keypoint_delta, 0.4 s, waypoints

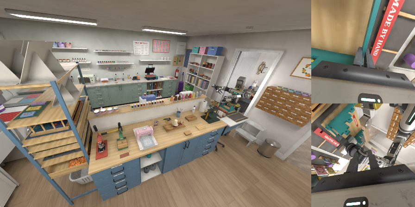R 1493 865 2096, 66 61 -43, 74 -61 27, 28. L 1536 1124 1989, 1 100 0, -92 1 -39, 8. Base. Camera 1199, 2 49 87, 100 -5 0

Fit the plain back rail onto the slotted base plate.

R500500500 L502514501504499501489500495 B500500500
